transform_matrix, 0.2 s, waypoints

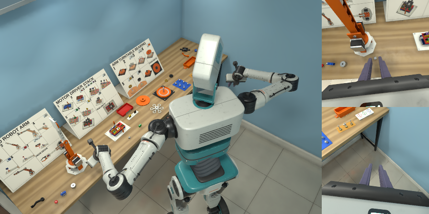R 477 -463 119, 46 -19 -87, -38 -92 0, 25. L 249 595 73, 44 30 -85, 56 -83 0, 25. Base. Camera -695 461 1403, 66 -21 -72, -35 -94 -4
right matrix: 0.799 -0.383 0.463 0.477 -0.333 -0.924 -0.190 -0.463 0.500 -0.002 -0.866 0.119; gripper: 0.025
left matrix: 0.703 0.560 0.439 0.249 0.475 -0.828 0.297 0.595 0.530 0.000 -0.848 0.073; gripper: 0.025
base: 0.000 0.000 0.000

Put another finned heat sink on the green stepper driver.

left matrix: 0.703 0.560 0.438 0.249 0.475 -0.828 0.297 0.596 0.529 0.000 -0.848 0.071
